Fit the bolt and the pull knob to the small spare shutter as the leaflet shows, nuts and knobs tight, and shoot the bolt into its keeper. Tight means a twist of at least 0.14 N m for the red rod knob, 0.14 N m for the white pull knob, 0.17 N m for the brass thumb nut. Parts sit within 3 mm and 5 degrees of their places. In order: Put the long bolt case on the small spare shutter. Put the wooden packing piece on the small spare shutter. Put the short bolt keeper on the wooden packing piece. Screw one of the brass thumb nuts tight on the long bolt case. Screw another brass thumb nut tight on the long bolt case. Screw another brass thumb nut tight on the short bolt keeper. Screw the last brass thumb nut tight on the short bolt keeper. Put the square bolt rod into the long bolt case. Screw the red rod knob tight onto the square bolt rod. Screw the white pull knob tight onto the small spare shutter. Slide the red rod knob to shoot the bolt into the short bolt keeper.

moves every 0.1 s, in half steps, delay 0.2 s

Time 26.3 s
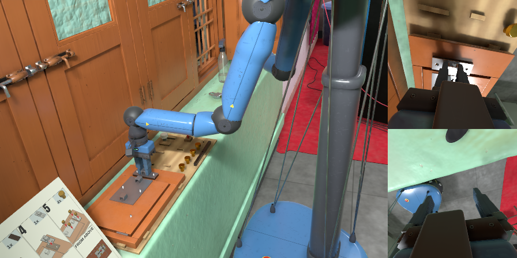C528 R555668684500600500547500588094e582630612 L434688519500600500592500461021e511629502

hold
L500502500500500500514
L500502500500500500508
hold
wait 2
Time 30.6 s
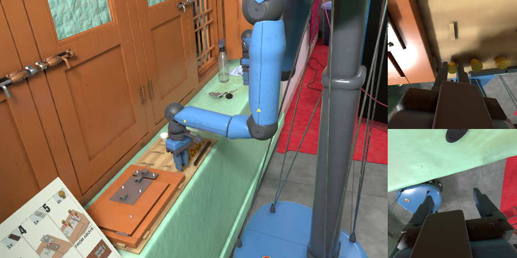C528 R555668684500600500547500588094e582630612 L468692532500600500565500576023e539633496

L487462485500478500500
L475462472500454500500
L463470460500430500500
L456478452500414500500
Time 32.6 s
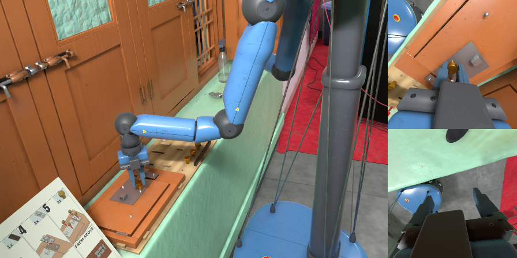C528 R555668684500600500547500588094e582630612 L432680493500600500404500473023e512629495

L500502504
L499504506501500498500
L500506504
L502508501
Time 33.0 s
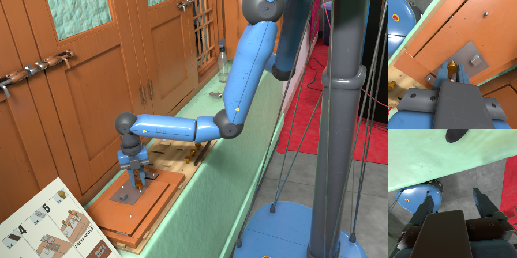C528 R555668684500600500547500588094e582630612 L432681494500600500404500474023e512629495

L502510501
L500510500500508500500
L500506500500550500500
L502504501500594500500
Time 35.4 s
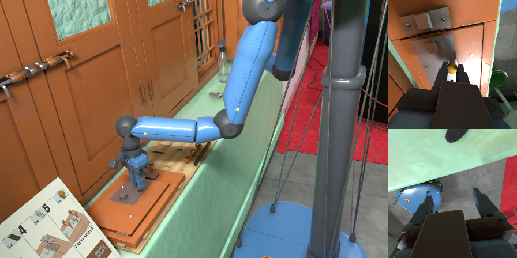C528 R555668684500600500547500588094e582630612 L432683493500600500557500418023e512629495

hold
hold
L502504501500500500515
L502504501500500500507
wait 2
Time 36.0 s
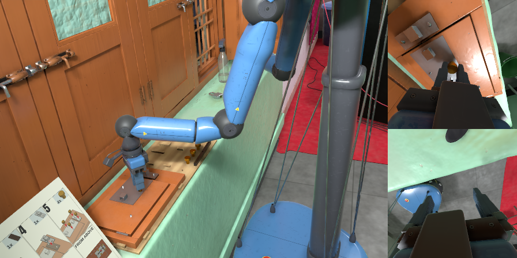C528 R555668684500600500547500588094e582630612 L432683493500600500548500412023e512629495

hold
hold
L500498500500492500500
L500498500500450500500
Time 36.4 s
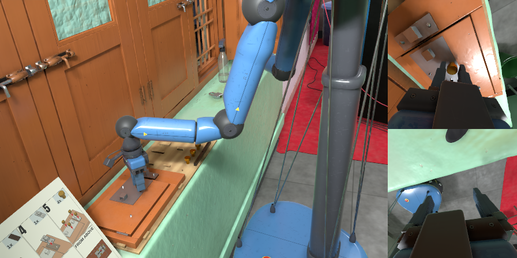C528 R555668684500600500547500588094e582630612 L432683494500600500548500412030e512629495

L500500500500406500500
L500500500500388500500
L500500500500384500500
L500498500500382500500
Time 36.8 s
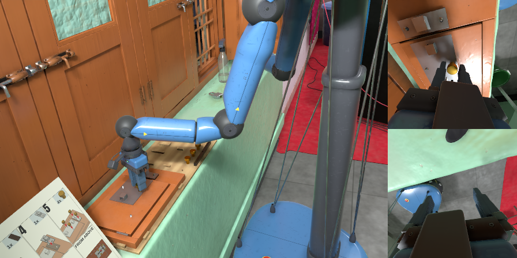C528 R555668684500600500547500588094e582630612 L432683494500600500583500444030e512629495

L501498503500382500500
L501498503500382500500
L500500500500382500500
L501500498500382500500
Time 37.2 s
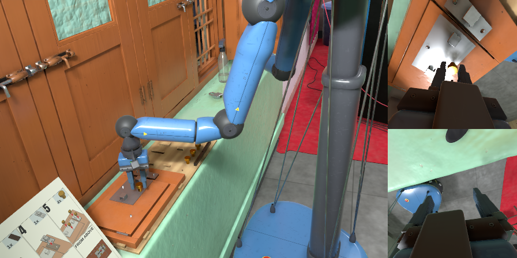C528 R555668684500600500547500588094e582630612 L432683494500600500595500530030e512629495

L500498500500382500500
L502498501500382500500
L503498499500384500500
L501500498502384501500
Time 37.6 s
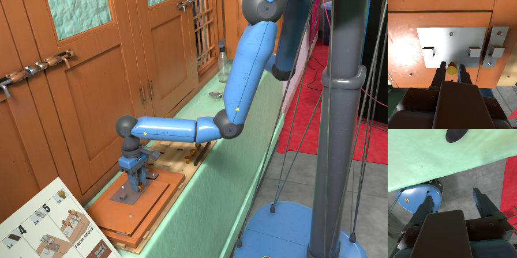C528 R555668684500600500547500588094e582630612 L432683494500600500536500593030e512629495

L500500500502382501500
L500500500501382498500
L500500500501382498500
L500500500500382500500
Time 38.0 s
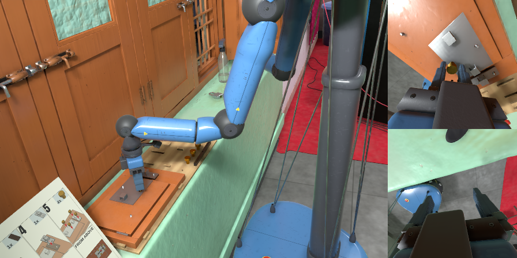C528 R555668684500600500547500588094e582630612 L433683494500600500450500586030e512629495

L500500500500382500500
L499500502500384500500
L500500500500392500469
L500500500500432500500
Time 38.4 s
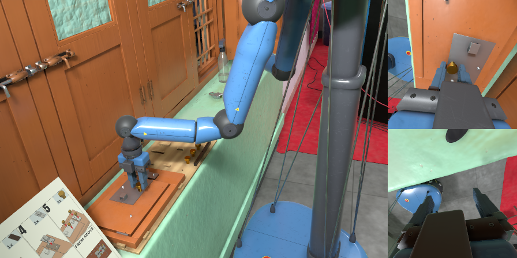C528 R555668684500600500547500588094e582630612 L433683494500600500401500515030e512629495

L500498500500476500500
hold
L500498500500508500500
L500498500500550500500
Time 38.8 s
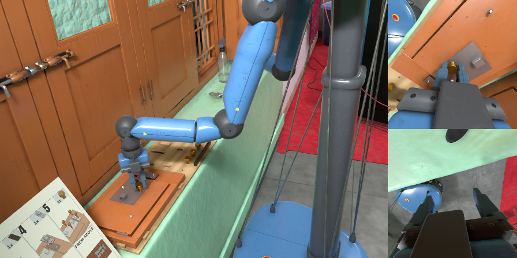C528 R555668684500600500547500588094e582630612 L432683494500600500404500473023e512629495

L500498500500594500500
L500498500500614500500
L500498500500618500500
L500498500499618502500
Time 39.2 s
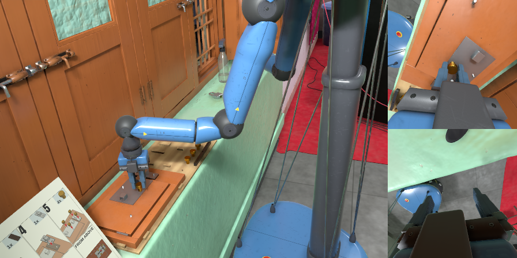C528 R555668684500600500547500588094e582630612 L432683494500600500402500521023e512629495

L499500502499616502500
L497500501500618500500
L497500501502618501500
L497500501502618501500
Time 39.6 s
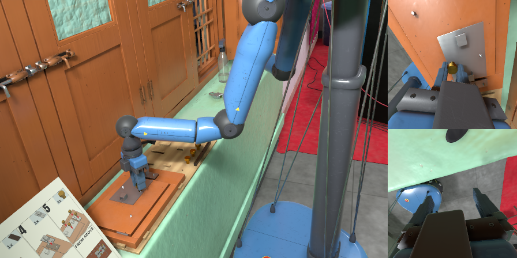C528 R555668684500600500547500588094e582630612 L433683494500600500455500589023e512629495

L497500501500618500500
L497500501500618500500
L497500501502618501500
L499500502502616501500
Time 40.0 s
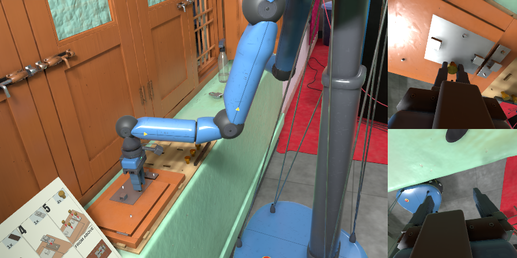C528 R555668684500600500547500588094e582630612 L433683494500600500542500591023e512629495

L499500502500616500500
L499498502500618500500
L501498503502620501500
L501498503502618501500
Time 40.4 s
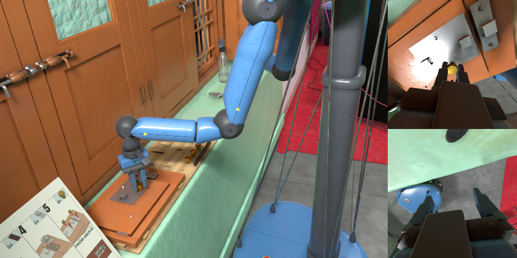C528 R555668684500600500547500588094e582630612 L433683493500600500597500524023e512629495

L501498503500618500500
L501498503500618500500
L501500503500610500500
L501500503501568498500
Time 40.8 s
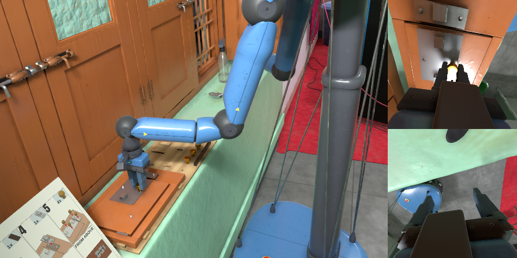C528 R555668684500600500547500588094e582630612 L432683493500600500579500439023e512629495

L501498503501524498500
hold
hold
L503498503500498500515
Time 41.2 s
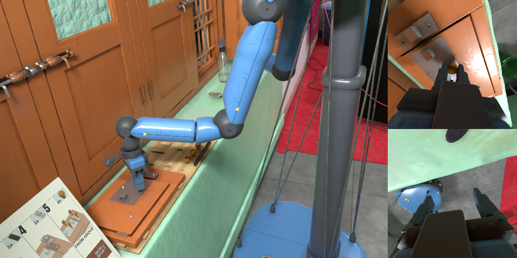C528 R555668684500600500547500588094e582630612 L432683494500600500547500412023e512629495

L503498503500498500507
hold
L502500501
hold
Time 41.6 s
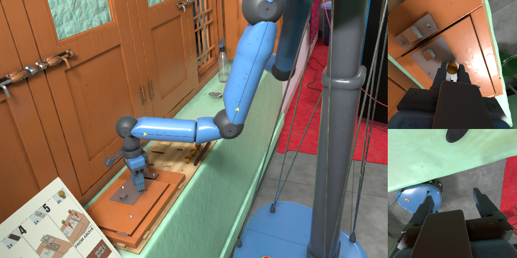C528 R555668684500600500547500588094e582630612 L432683494500600500548500412038e512629495

hold
L500500500500492500500
L500500500500450500500
L502498501500406500500
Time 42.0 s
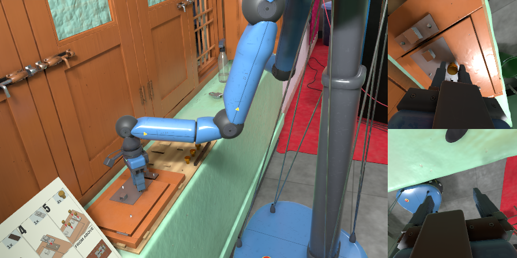C528 R555668684500600500547500588094e582630612 L432683494500600500550500413030e512629495

L502498501500386500500
L500500500500382500500
L500500500500382500500
L501500498500382500500
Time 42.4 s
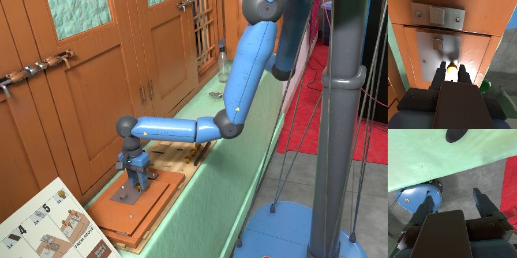C528 R555668684500600500547500588094e582630612 L433683494500600500597500475030e512629495

L500500500500384500500
L500500500500384500500
L500500500500382500500
L500500500500382500500
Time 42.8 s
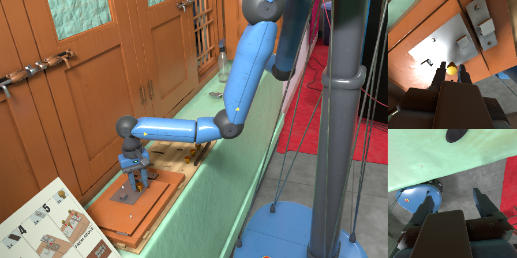C528 R555668684500600500547500588094e582630612 L433683494500600500580500560030e512629495

L500498500500384500500
L501498498500382500500
L501500498500382500500
L500500500500382500500
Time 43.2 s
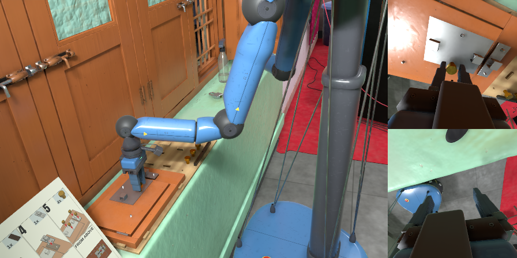C528 R555668684500600500547500588094e582630612 L433683494500600500503500600030e512629495

L500500500500382500500
L500500500500384500500
L500500500500382500500
L500500500500382500500
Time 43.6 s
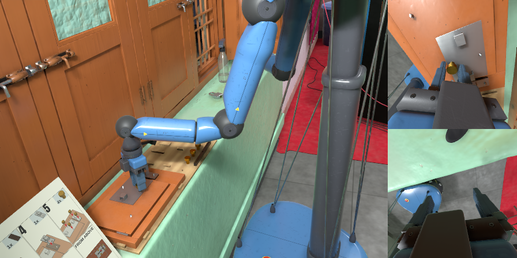C528 R555668684500600500547500588094e582630612 L433684494500600500424500565030e512629495

L500498500500382500500
L500498500500392500469
L500500500500434500500
L500500500500476500500
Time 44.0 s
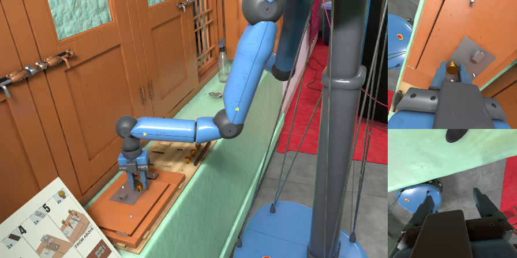C528 R555668684500600500547500588094e582630612 L432683494501600500401501484030e512629495

hold
hold
hold
L500498500499508502500
L500498500499550502500
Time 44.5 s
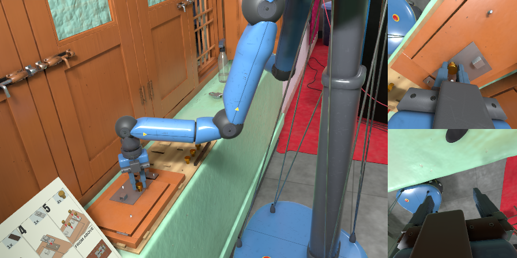C528 R555668684500600500547500588094e582630612 L432684494501600500404501474023e512629495

L500498500500594500500
L500498500502614501500
L500498500502616501500
L500498500500616500500
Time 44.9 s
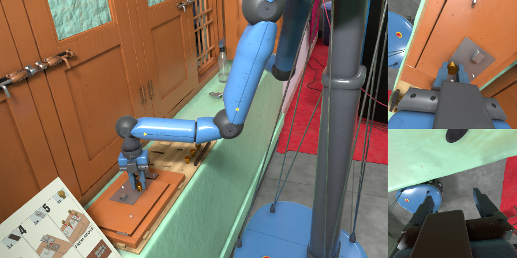C528 R555668684500600500547500588094e582630612 L432684494500600500402500521023e512629495

L500498500500618500500
L500498500500618500500
L500500500500618500500
L500500500500618500500
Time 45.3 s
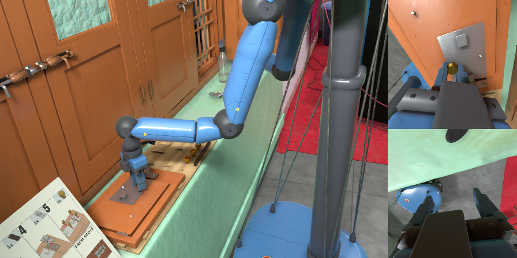C528 R555668684500600500547500588094e582630612 L433684494500600500455500589023e512629495

L500500500502618501500
L500500500502618501500
L499500502500618500500
L499500502500618500500
